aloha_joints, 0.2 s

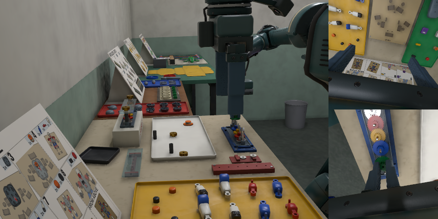R joints 56 80 -71 138 -105 84 -35, 289 -291 83, 0 0 -100, 100 4 0, 12. L joints -25 124 31 98 120 -87 24, 426 376 305, 0 0 -100, 0 100 0, 110. Torso joints 385. Base. Camera 514 903 429, 2 -97 -26, -100 -1 -4
[-0.440, 2.168, 0.540, 1.707, 2.102, -1.520, 0.412, 1.00, 0.981, 1.404, -1.246, 2.407, -1.824, 1.469, -0.616, 0.11, 0.385, 0.000, 0.000, 0.000]

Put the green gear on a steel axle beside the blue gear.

[-0.440, 2.168, 0.540, 1.707, 2.102, -1.520, 0.412, 1.00, 0.978, 1.400, -1.248, 2.407, -1.830, 1.467, -0.612, 0.00, 0.385, 0.000, 0.000, 0.000]
